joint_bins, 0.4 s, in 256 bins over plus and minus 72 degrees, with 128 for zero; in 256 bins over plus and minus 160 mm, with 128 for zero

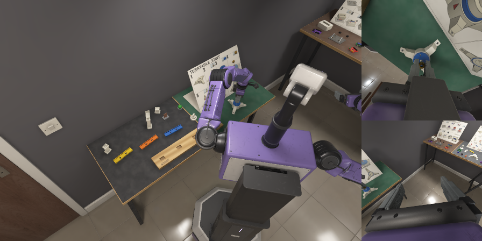R joints 151 115 76 144 45 102 -13, 401 -393 404, 87 -5 -50, 5 -98 19, 94. L joints 116 -3 27 69 134 62 -78, 583 72 69, 0 0 -100, 100 -9 0, 16. Torso joints 762. Base. Camera -487 266 1233, 58 10 -81, 17 -99 0

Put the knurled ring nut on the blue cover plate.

128 128 128 128 128 128 128 255 126 128 128 127 128 127 129 1 128 128 128 128
